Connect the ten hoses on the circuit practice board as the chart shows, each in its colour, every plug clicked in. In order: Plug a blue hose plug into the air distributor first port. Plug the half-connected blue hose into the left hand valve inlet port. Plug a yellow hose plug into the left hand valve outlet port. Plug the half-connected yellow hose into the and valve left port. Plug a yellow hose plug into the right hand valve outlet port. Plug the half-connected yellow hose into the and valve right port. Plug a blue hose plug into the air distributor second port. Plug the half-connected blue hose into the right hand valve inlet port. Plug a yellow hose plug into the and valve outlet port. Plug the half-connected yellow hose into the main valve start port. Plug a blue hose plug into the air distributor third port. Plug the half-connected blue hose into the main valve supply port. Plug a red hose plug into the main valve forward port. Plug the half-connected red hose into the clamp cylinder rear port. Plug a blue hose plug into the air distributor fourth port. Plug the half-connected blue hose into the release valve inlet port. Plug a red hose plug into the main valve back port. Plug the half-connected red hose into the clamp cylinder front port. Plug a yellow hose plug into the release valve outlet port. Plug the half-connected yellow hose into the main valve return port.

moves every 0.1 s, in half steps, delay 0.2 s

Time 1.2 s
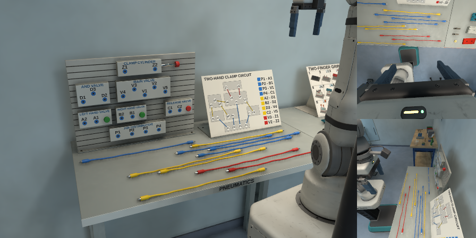C522 R611524508500600500588501548110e605487418

hold
B500500503
B500500510
B500500521
B500500534
R498500499 B500500547
B500500559
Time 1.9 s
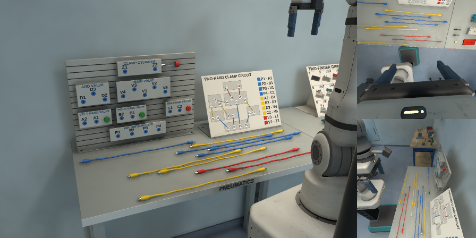C522 R609524508500600500587501550110e605487418

B500500571
R500500500 B500500582
R498500501 B500501593
B500501603
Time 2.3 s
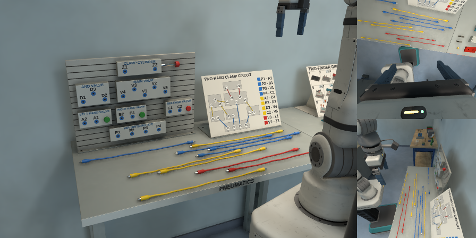C522 R596524506500600499580501559110e603487417

B501502612
R498500501500498500500 B501502618
B500501620
B500502623
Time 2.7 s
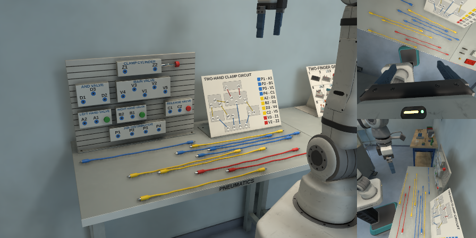C522 R575524501500600499567501575110e600487415

B502505619
B501503616
B496499610
B499504599
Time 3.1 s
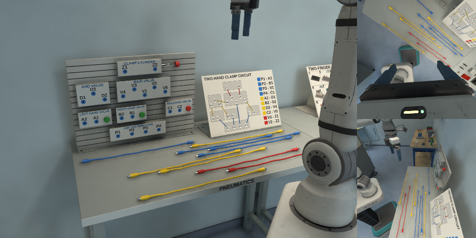C522 R548525488500600499545500589110e596487412

B501508590
B499503580
B499503575
R510498506 B502508561
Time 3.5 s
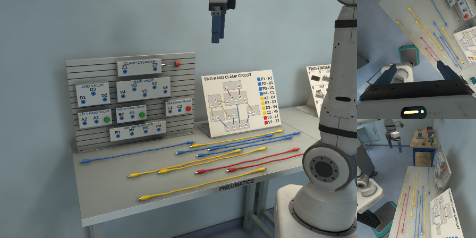C522 R530525472501600500523500597110e595487408

B500506552
R501500504500502500500 B498504542
B498506529
B499507519
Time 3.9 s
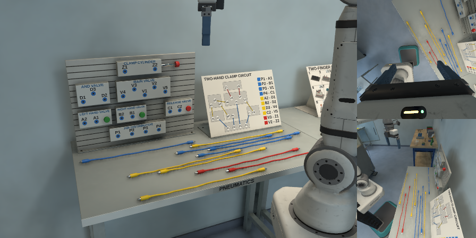C522 R522525461500600500509500600110e594487406

R495502495 B503507508
B512507495
R501500502 B524506478
R491502498 B533504457
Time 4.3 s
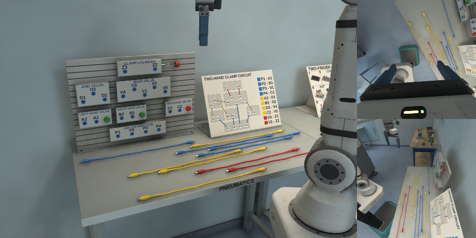C522 R519524458500600499506501600110e592487406

B538502441
B541500431
R504498499 B542499428
B539498430
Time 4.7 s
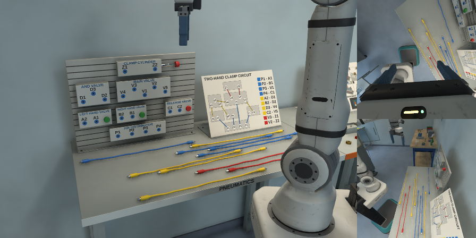C522 R505525463500600499509501600110e579487407

B531498435
B522496448
B511495467
R500500500
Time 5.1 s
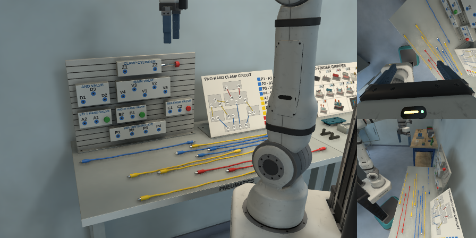C522 R498525474500600499521501598110e563487410

hold
hold
hold
R496502501
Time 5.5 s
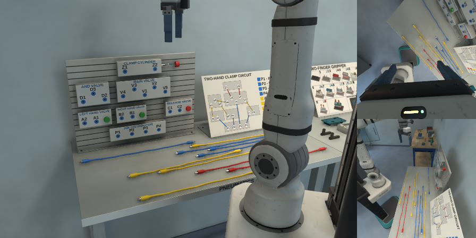C522 R499524476500600499525501597110e560487411

R499500498
hold
hold
hold
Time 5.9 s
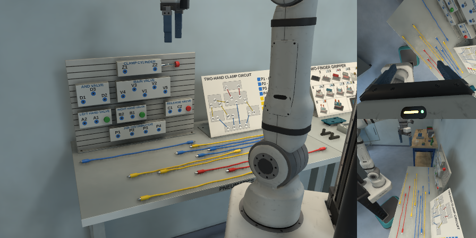C522 R499524476500600499525501597110e561487411

B500500500
R500504500
R502514499e500514500
R500526500e500528500
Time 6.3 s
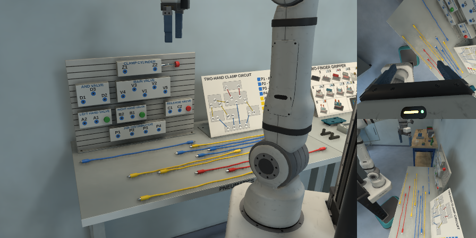C522 R499525476500600499525501597110e561487411

R498536501e500540500
R500544500e500542500
R500554500e501544498
R500552500e501544498
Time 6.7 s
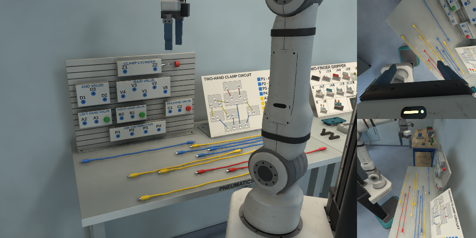C522 R499531476500600499525501597110e561492411

R500546500e500544500
R500542500e500544500
R500542500e500544500
R500542500e500544500
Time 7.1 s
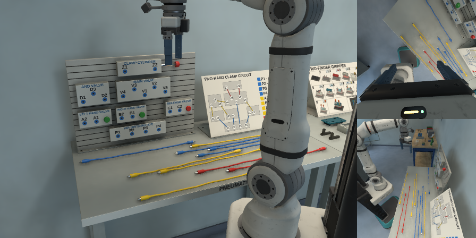C522 R499542477500600499525501597110e561502411

R502542499e500544500
R500544500e500544500
R500544500e500544500
R500542500e500544500
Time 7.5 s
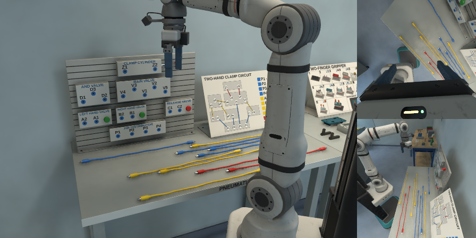C522 R499551477500600499525501597110e561511411

R500542500e500544500
R500544500e500544500
R500542500e500544500
R500542500e500544500
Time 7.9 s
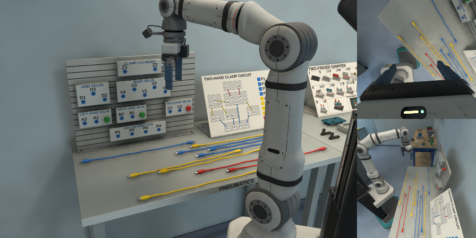C522 R499562477500600499525501597110e561523411

R500542500e500544500
R500538500e500544500
R500526500e499538502
R500514500e498522501
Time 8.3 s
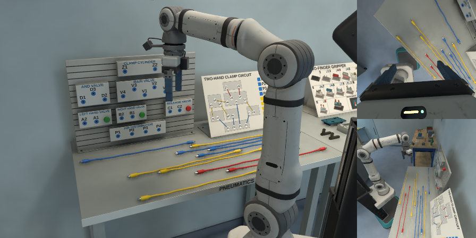C522 R499569477500600499525501597110e561530411

R500504500
hold
hold
hold
R504512513503510510460
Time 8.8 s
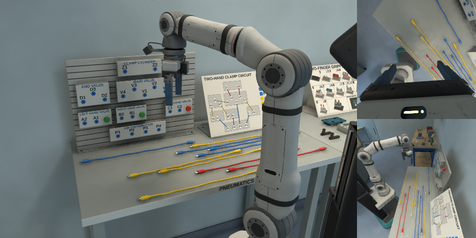C522 R499572476500600499525501597110e561535411

R506524527508522521460
R512536542513532532460
R514542550519538538460
R519546559525544543460
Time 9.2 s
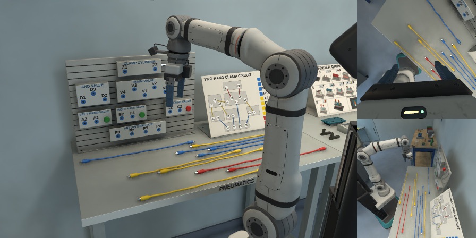C522 R500575480490599503535500594094e563535409

R520546563529548544460
R517546562530546539460
R516542558530540533464
R516536549529532527500
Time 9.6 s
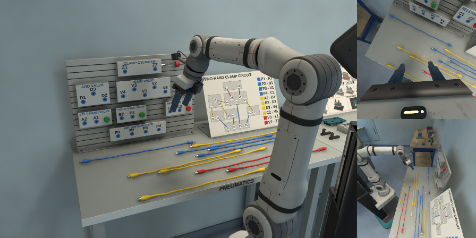C522 R503585493466590528563500578058e570535398

R515530539525526522500
R511524530519520515500
R508516521513514511500
R503508512508508506500
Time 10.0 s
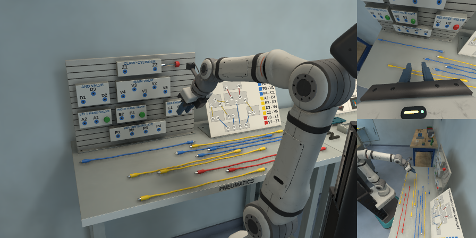C522 R506593503459575552579500562027e572536391

R501502504
hold
hold
R475508501498494499500
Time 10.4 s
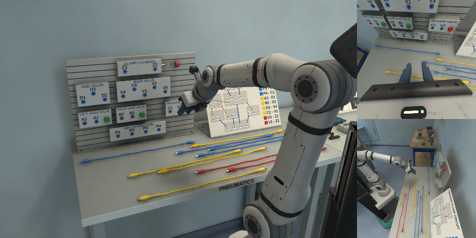C522 R507594505459571557582500558027e573537390

R449518504495486497500
R422530510495480495500
R403536511494474493500
R387542511493470491500
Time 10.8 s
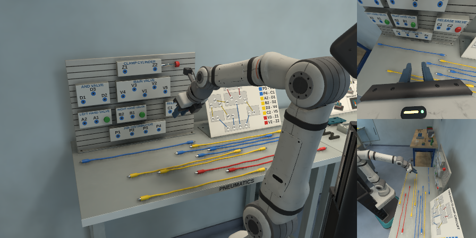C522 R500597506457573553578500563027e571536394

R381546513492468492500
R379546512493468491500
R376546510493468491500
R377548508493468491500
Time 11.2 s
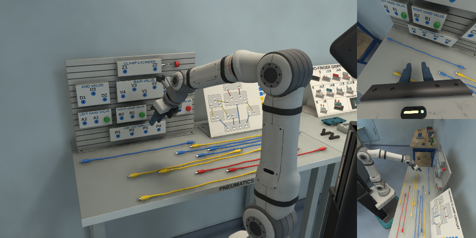C522 R476606508452578539563500578027e561535411

R380550509493468491500
R380550509495466491500
R378548510495466491500
R387544511496468493500
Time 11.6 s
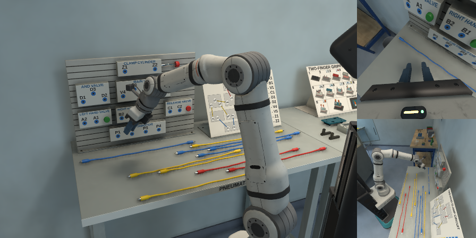C522 R451616510451584524543500590027e544539429

R397540510498472492500
R411536509498474494500
R421534506498478494500
R437526505499482496500
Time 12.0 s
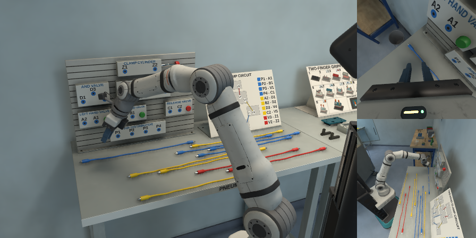C522 R428625512453587511522500598027e525550444

R451518503499486498500
R466512505499490498500
R476508505499492498500
R486504502500496500500
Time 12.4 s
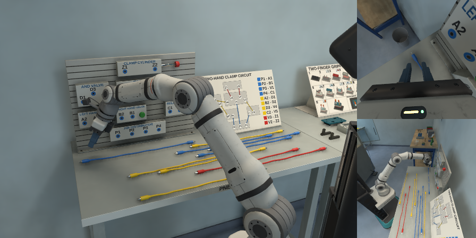C522 R415631513455589504510500600027e513560451

hold
hold
hold
R498514492502492506500
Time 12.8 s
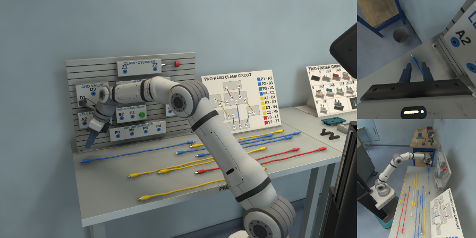C522 R413631514455589503507500600027e510563453

R498532484501482512500
R497554476499474519500
R497562474498470521500
R495542489497468519500
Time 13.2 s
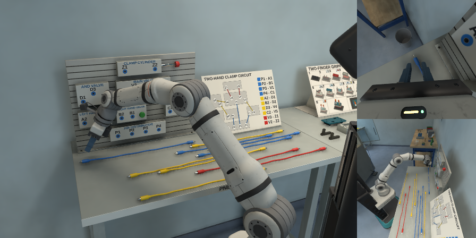C522 R412636511450586499498500600027e510563453

R491510507498466515500
R490494517497466513500
R489498520496472509500
R487514512497482505500
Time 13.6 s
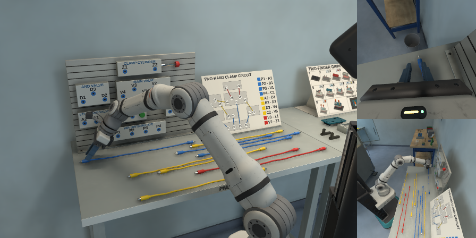C522 R411643510441579485475500597027e510566458

R486528502
R489528497
R493520498
R498510499
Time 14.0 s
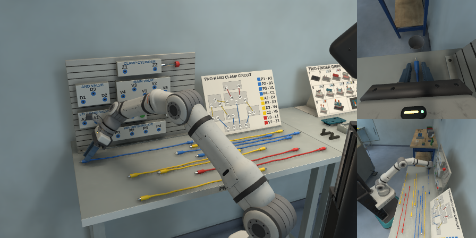C522 R408647512441577477464500593027e507574464

hold
hold
R500498500500500500473
hold
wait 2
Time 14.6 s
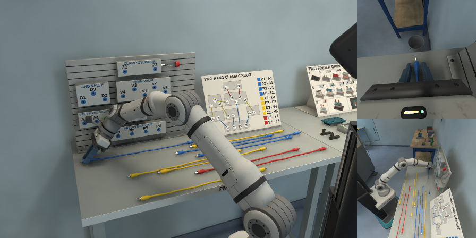C522 R408648512440577477464500593027e506574464

hold
hold
hold
hold
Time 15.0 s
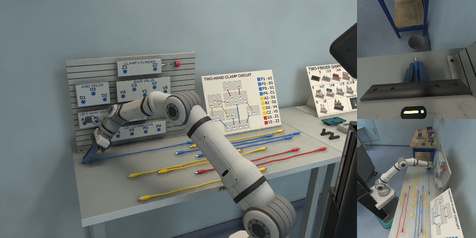C522 R408648512440577477464500593013e506574464

R504482501500504500500
R509466502502512499500
R516462504503522497500
R520470505504532493500
R525478507504544493500
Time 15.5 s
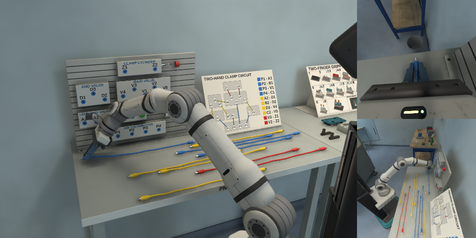C522 R409644512439577481470500595012e508572462

R530482510504550493500
R535486513502554493500
R537488514501556496500
R539486514501556498500
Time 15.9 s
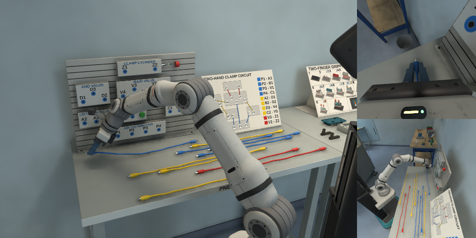C522 R414640514441581503502498600012e513562454

R542486515501554498500
R545488519500554500500
R548488522500556500500
R548488524499556502500
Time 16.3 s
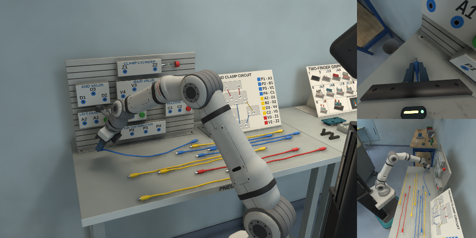C522 R423637517448581526541497591012e518554447

R548492522499554502500
R549496519501552504500
R546496516504548505500
R539496514504540505500
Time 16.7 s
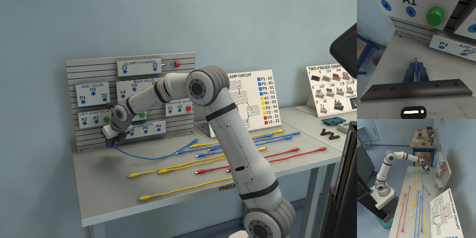C522 R433635522460581544573499568012e522551443

R532498512503534503500
R523500516505528503500
R516502518505524503500
R508504521502516501500
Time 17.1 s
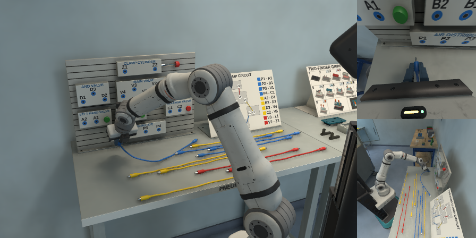C522 R441635525472578556589500546012e523549440

R501504518
R499502513
R499498504501500502500
R500498500
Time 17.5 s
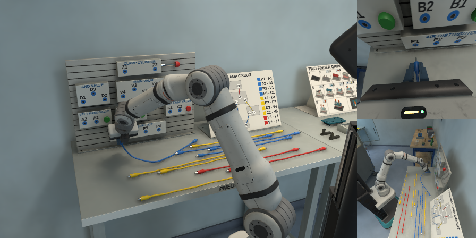C522 R442635529476577559593500537012e522550441

hold
R499500502
R496498514
R493496525499502498500
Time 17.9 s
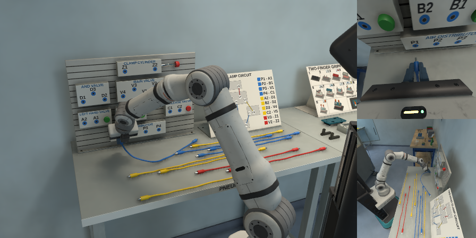C522 R442635529476577559593501537012e522550442

R492498529
R491500526
R491500521
R493500519501500502500
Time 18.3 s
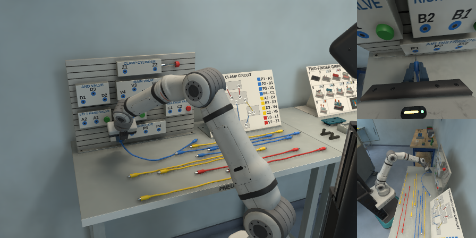C522 R440635534477577559593500536012e520552444

R494500516
R496498514
R497498511
R497500511
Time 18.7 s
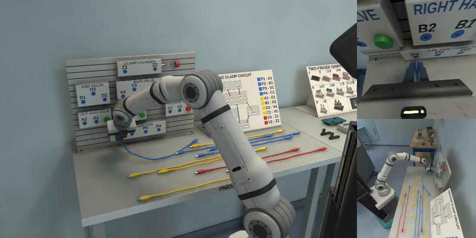C522 R439635538476577560593500536012e518554447

hold
hold
hold
hold
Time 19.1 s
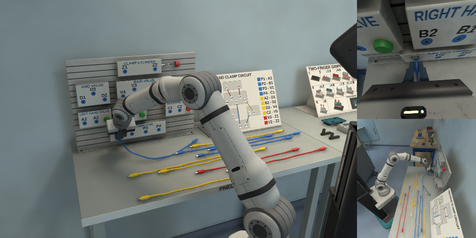C522 R438635539476577559593500537012e517555448

R500500506
R497500511
R496500514
R496500516
R494500516
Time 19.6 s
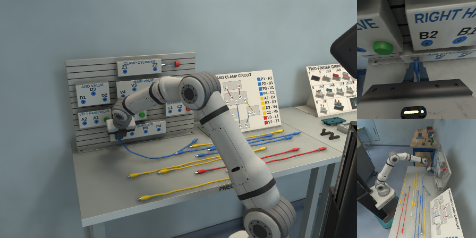C522 R438635540476577559593500536012e517556448

R494500516
R497500513
hold
hold
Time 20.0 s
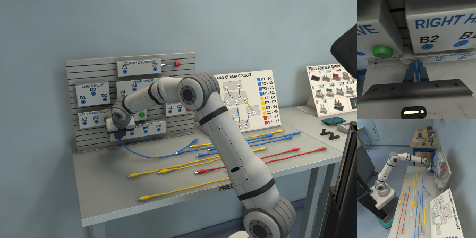C522 R437635541477578559593500536012e516557449

R498502509
R500502506502500501515
hold
hold
R500502500
